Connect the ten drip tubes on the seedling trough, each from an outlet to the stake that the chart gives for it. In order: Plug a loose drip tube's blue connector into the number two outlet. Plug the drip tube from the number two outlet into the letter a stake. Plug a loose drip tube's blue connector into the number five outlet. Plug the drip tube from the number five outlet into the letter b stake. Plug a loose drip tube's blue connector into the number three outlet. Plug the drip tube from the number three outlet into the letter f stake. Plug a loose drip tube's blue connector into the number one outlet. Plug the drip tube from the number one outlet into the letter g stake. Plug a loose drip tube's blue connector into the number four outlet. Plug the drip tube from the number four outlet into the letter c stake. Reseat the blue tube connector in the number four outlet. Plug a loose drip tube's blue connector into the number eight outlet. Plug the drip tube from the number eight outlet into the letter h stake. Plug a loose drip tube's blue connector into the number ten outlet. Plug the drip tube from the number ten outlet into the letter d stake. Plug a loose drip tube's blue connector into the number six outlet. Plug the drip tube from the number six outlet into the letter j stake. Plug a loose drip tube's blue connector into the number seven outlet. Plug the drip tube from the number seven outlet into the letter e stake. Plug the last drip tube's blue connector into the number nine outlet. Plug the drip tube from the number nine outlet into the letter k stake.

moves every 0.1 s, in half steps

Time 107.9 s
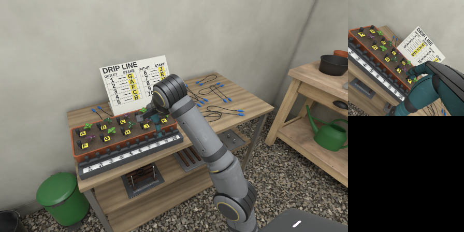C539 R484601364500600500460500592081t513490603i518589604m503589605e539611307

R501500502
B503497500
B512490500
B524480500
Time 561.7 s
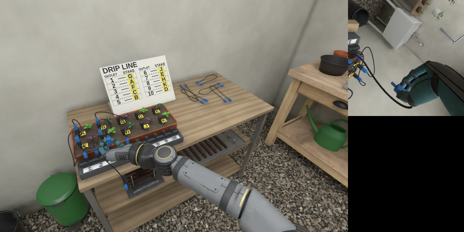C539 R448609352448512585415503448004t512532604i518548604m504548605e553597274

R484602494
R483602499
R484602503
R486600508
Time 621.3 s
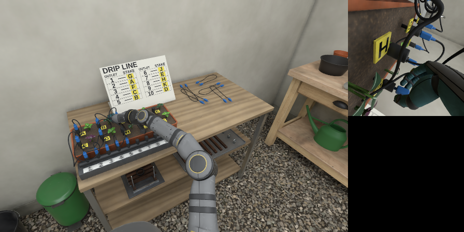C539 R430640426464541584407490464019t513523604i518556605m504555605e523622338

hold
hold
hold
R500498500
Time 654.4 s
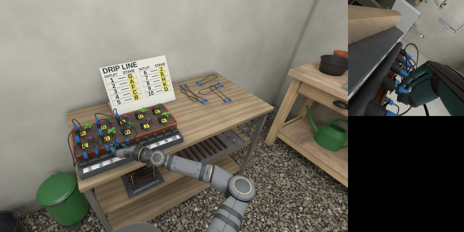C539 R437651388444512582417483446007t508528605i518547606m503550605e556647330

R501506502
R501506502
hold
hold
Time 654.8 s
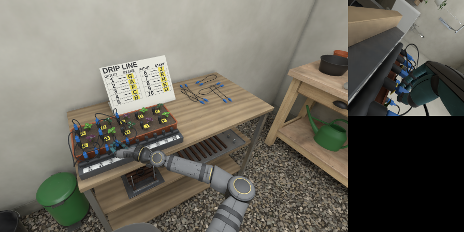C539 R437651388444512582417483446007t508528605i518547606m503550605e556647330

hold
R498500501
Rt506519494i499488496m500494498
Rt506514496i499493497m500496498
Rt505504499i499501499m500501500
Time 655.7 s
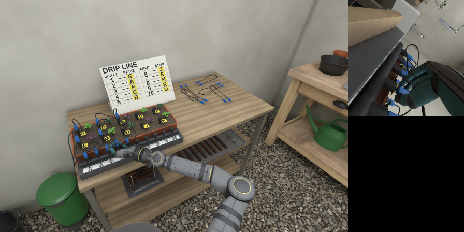C539 R437651388444512582417483446016t512525605i518553606m503554606e556647330

hold
Rt499500500i500499500
Rt499500500
hold
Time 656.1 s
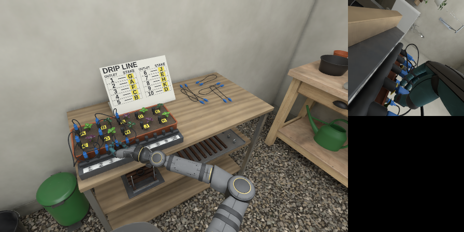C539 R437651388444512582417483446018t513524605i518554605m503555606e556647330

hold
R503496503503502497500
R506494505507502496500
R506494505509502495500
hold
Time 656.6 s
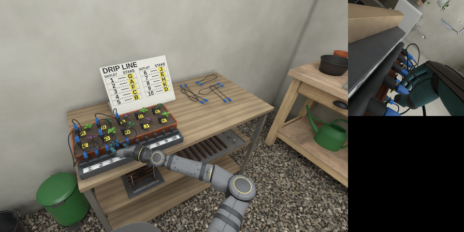C539 R438651389445511583417486447018t513524605i518554605m503555606e556646330

hold
hold
hold
R500500500t500506500i500495500m500494500
hold
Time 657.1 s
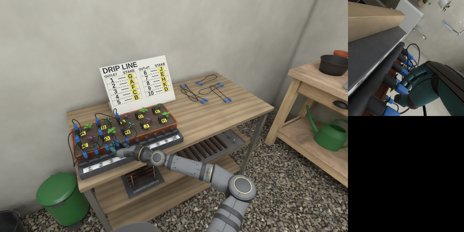C539 R438650389445510583416487447016t513525605i518554606m503554606e556645330

Rt500506500i500494500m500494500
Rt500501500i500494500m500499500
Rt500505499i500497499m500497499
Rt501512496i499493497m501494497
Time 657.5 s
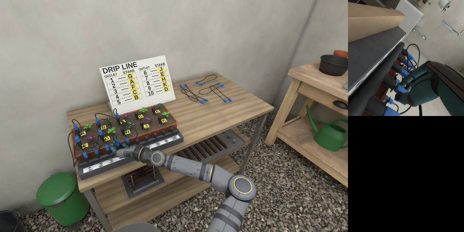C539 R438650389445510583416487447010t512527605i518549606m503551606e556645330

Rt502518494i499489496m501492497
Rt502520493i499488496m501492497
Rm500492497
Ri499489495
hold
Rt503526488i498484492m500489495
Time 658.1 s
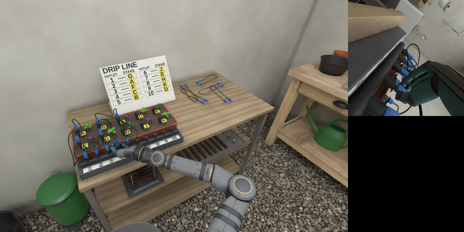C539 R438650389445510583416487447008t512528605i518548605m503550606e556645330

Rt504531485i498481491m501488494
hold
R500500500
R500504500
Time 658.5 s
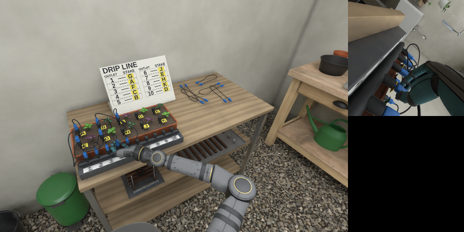C539 R438650389445510583416487447007t512529605i519548605m504549606e556645330

R500508500
hold
R500510500
R500510500
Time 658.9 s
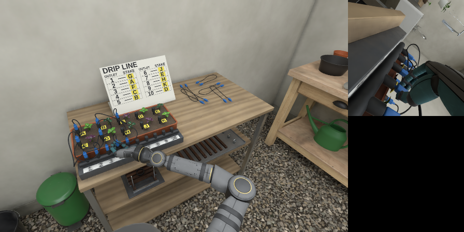C539 R437651389445510583416487447007t512529605i519548605m505550606e556646330

R502512501
R502512501
R502512501
R502512501
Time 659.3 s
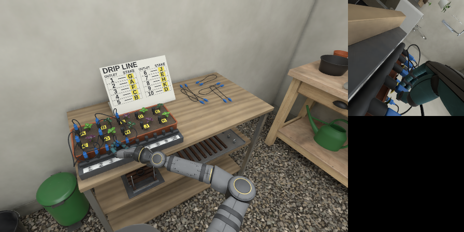C539 R438651389445509583416487446007t511530604i519548605m505550606e556647330

R501514502
R501514502
R501514504
R503514503
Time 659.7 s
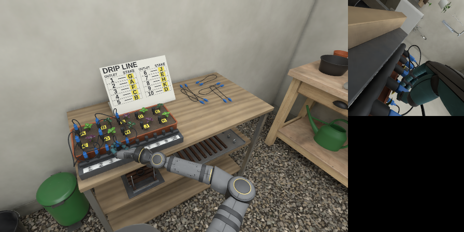C539 R437652389445509583417487446007t510530604i519548605m505550606e556648330

hold
R502514501
R501514502
R501516502
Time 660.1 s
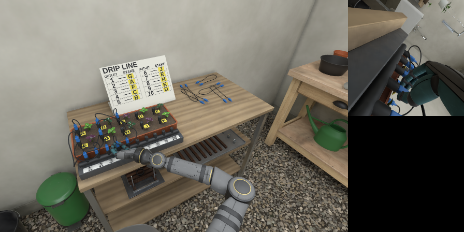C539 R438653389445509583417487446007t509530604i519548605m505550606e556648330

R501516502
R501516502
hold
hold
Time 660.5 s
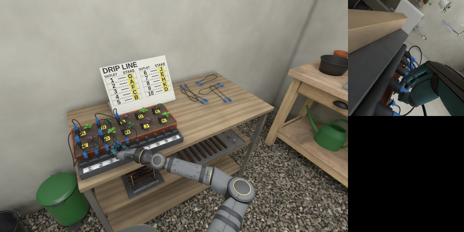C539 R438653389445509583417487447006t507530604i519548605m505550606e556649330

hold
R501500502
R501490502
R501488502
hold
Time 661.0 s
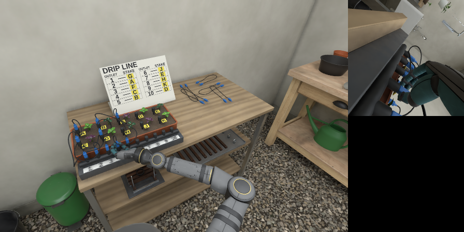C539 R437653389445510583417487446007t509530604i519548605m505550606e556648330

hold
hold
R502494501500500500500
hold
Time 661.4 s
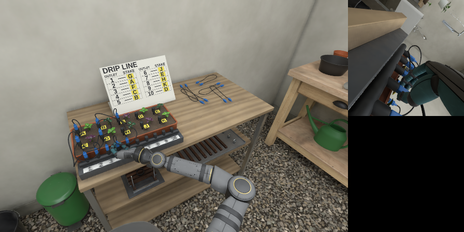C539 R438653389445510583416487447007t510530604i520548605m505550606e556647330

hold
hold
hold
R501494502
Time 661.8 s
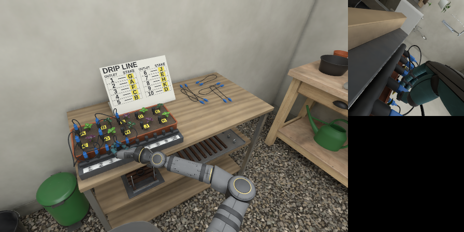C539 R438652389445511583417487446007t510530604i520548605m505550606e556647330

hold
R500492500
R500492500
R500492500
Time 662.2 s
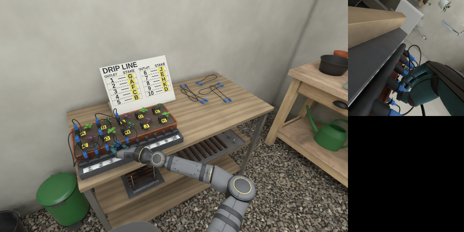C539 R438652389445511583416487447007t510530604i520548605m505550606e556646330

hold
hold
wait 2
R500498500t505530485
R500500500
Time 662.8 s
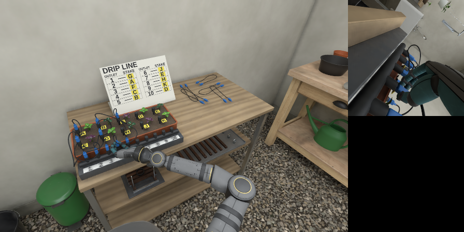C539 R438652389445511583416487447007t510530604i520548605m505550606e556646330

R502502499
hold
R502502501
hold
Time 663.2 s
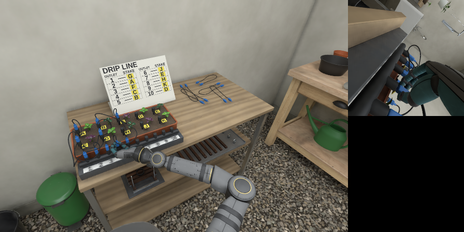C539 R438652389445510583417487446007t509530604i520548605m505550606e556647330

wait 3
R502502501
R502504501
hold
R502506501
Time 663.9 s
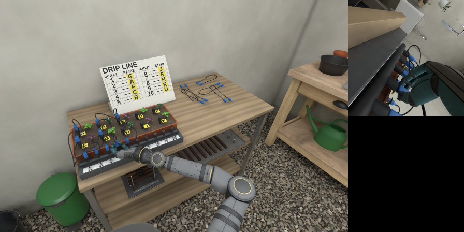C539 R438652389445510583417487446006t509530604i520548605m505550606e556647330

hold
hold
hold
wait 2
R500506500
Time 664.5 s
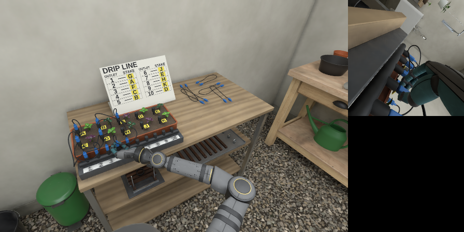C539 R438652389445510583417487446006t508530604i520548605m505550606e556647330

R500508500
hold
R500510500
hold
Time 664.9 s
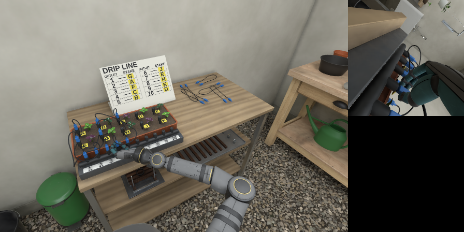C539 R437652389445510583417487446006t507531604i519548605m505551606e556648330

hold
hold
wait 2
R502510501
hold
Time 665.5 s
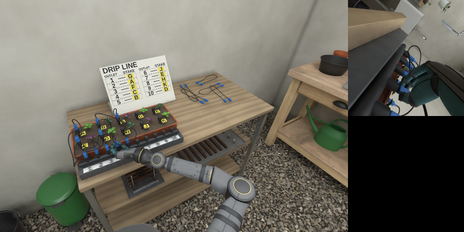C539 R437653388445510583417487446006t507531604i519548605m505551606e556648330

R502512499t510528486i497480490m499486493
R502514499
hold
hold
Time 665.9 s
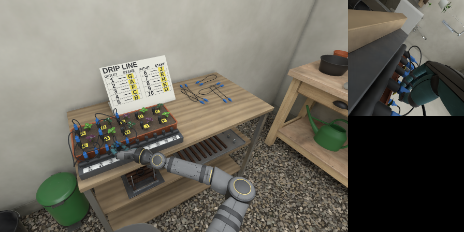C539 R438653388445510583416487447006t506531604i518548605m502551606e556648330

hold
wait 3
R502510499
R500512500
R500514500
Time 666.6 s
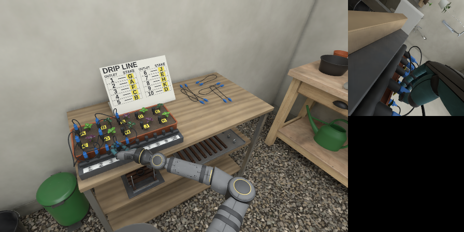C539 R438653388445509583416487447006t506530604i517548605m502551606e556649330

hold
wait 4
R500510500
R501508502
hold
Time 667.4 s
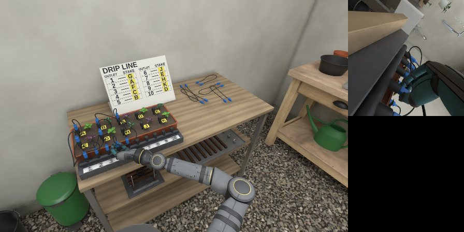C539 R438654388445509583416487447006t506531604i517548605m502551606e556649330

R500506500
hold
hold
hold
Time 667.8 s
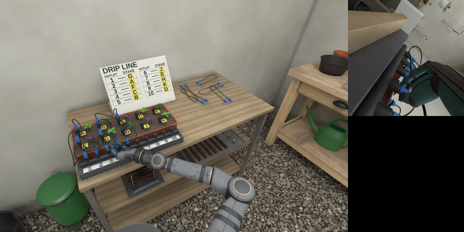C539 R438654388445510583416487447006t506530604i517548605m502551606e556649330

hold
hold
R501506502
R501504502
R501502502
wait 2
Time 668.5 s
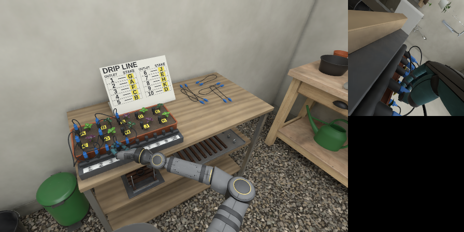C539 R438653389445510583417487446006t507530604i517548605m502551606e556648330

hold
hold
hold
hold
hold
R501502502
R501500502
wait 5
Rt508528487m502485493
hold
hold
hold
R501498502
hold
R499496502
